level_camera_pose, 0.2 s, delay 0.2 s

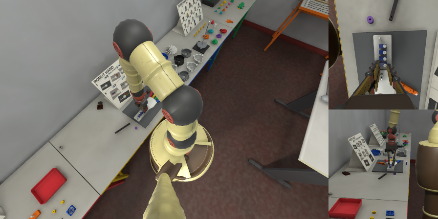R -164 923 414, 0 100 0, -82 0 57, 22. Camera 973, 0 91 41, 100 0 0
R459731353500600500418500557022

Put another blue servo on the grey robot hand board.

R459732353500600500418500557000
